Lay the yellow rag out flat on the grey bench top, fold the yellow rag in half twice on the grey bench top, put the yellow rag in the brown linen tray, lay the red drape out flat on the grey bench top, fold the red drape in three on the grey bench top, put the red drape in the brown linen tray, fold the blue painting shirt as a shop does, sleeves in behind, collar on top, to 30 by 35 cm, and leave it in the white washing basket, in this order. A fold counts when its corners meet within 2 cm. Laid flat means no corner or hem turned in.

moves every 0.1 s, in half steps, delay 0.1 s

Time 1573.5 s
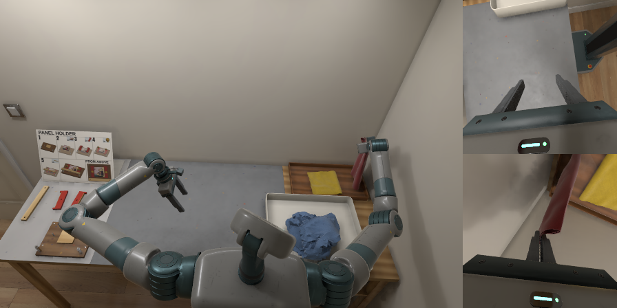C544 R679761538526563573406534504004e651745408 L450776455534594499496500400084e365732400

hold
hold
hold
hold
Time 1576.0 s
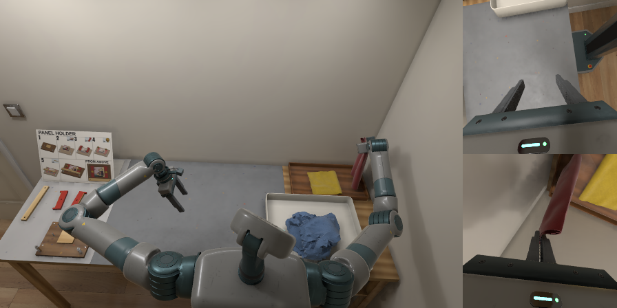C544 R679761538526563573406534504004e651745408 L450776455534594499496500400084e365732400

R496514499501502496500
R489530498
R483538498501502493500
R472544499
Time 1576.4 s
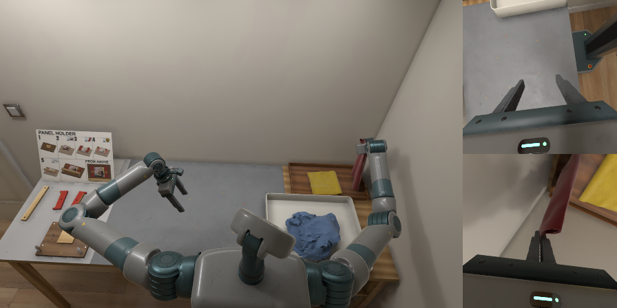C544 R678764538527562573407535505004e650748407 L450776455534594499496500400084e365732400

R463542499500500494500
R459540501
R459542501500500494500
R462544500
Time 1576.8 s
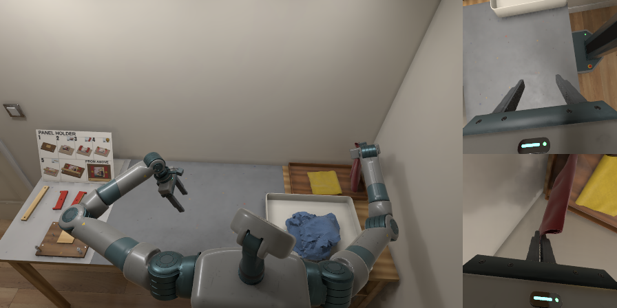C544 R674770538529562573408538505004e649752407 L450776455534594499496500400084e365732400

R462546500500500494500 L500498497
R462546500500500494500
R460548499498500493500
R462548498
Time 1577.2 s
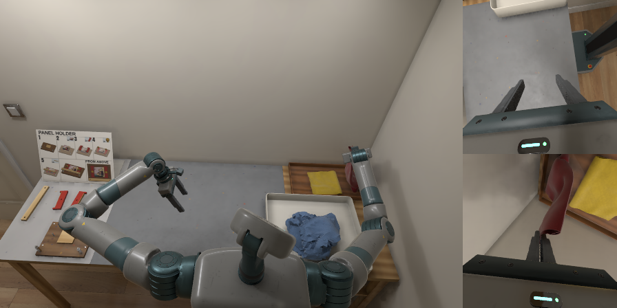C544 R667779539531561573409541505004e646758406 L450776455534594499496500400084e365732400

R462548498497502494500
R463548496497502494500
R463546499498502493500
R460546499
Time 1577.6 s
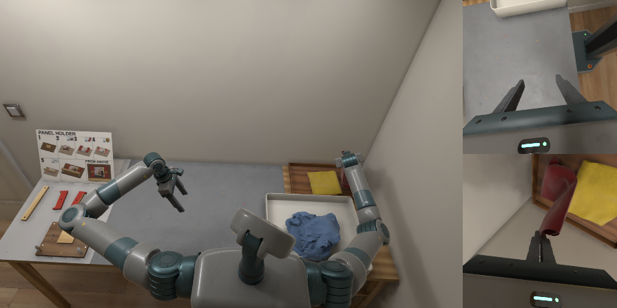C544 R661786539533561572410544505004e644761406 L450776455534594499496500400084e365732400

R459546498500500494500
R467536497500500494500
R479524497
R489512498
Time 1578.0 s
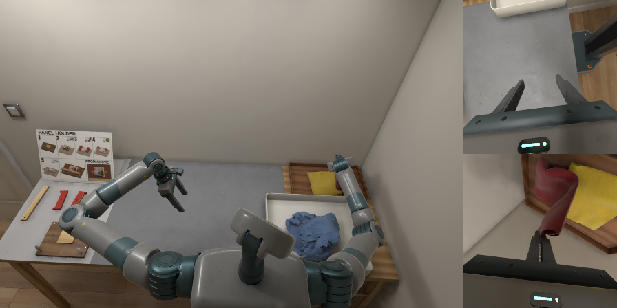C544 R654794539536560571412547505004e640766407 L450776455534594499496500400084e365732400

hold
hold
hold
R501498499
hold
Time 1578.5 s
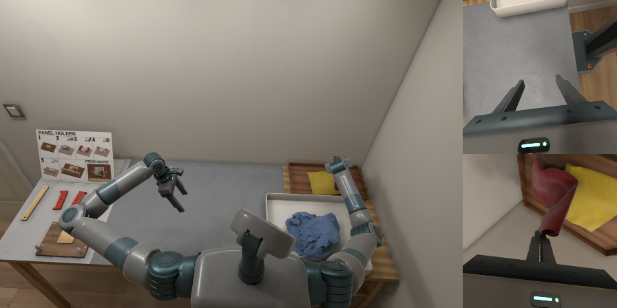C544 R654796539536560571412547504004e640767407 L450776455534594499496500400084e365732400

R500498497
R494504497500500497500e496496507
R487510499
R479520500498500496500e496490510
R469530499498502496500e499482513
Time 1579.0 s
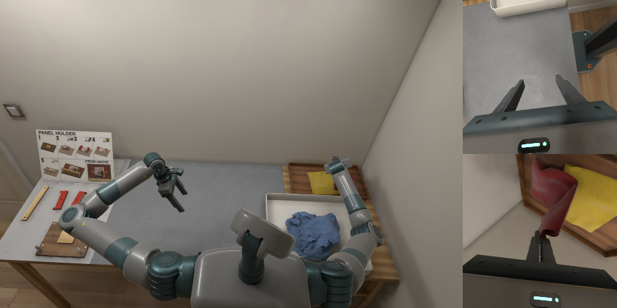C544 R652797539537560571413548504004e639766407 L450776455534594499496500400084e365732400

R463536496497502494500e504476514
R462538495497500494500e504474517
R462538495497500494500e499472518
R463538496497500494500e497472521
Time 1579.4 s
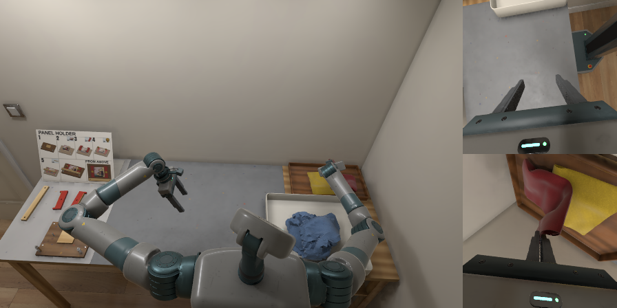C544 R646804539539560570414551504004e640762409 L450776455534594499496500400084e365732400

R464538497497500494500e491472524
R464538497497500494500e487474526
R462538498497500494500e482476529
R460536499498502493500e476478532
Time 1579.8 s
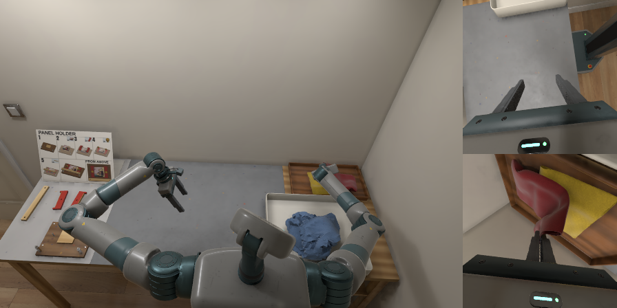C544 R640810539541559569416554503004e640758412 L450776455534594499496500400084e365732400

R459534498498502493500e473480532
R456532495498502493500e470484533
R454528494497502494500e469486531
R453528495497502494500e463490531
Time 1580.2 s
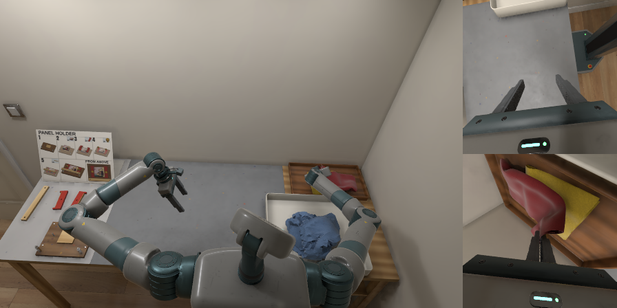C544 R634815539544558568418557504004e637756416 L450776455534594499496500400084e365732400

R452528497497502494500e460494532
R450528498e456498530
R452528499498500496500e455500529
R452530499498500496500
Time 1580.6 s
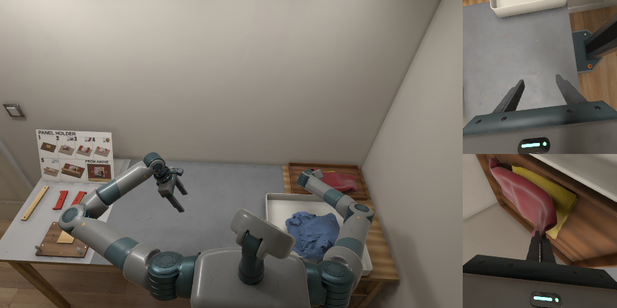C544 R625821539546558567420560504004e630754421 L450776455534594499496500400084e365732400

R453528498498500496500e452506526
R456524498498502496500
R464516497
R474510498
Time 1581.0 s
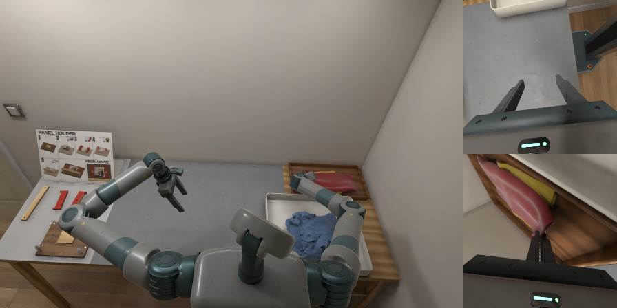C544 R618825539548558566421561503004e625755424 L450776455534594499496500400084e365732400

R486506498
hold
hold
hold
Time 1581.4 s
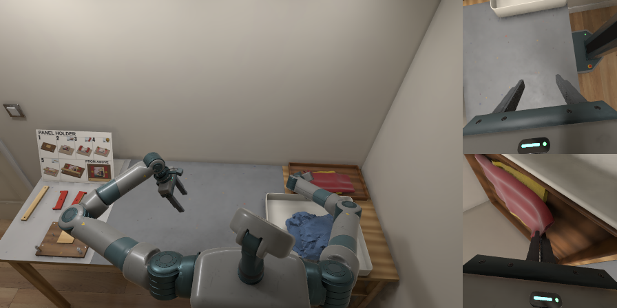C544 R616826539548558566421562504004e622756425 L450776455534594499496500400084e365732400

R500498497
R500498497500500500515
R503494497e497492506
R508490497
R511488497e505482507
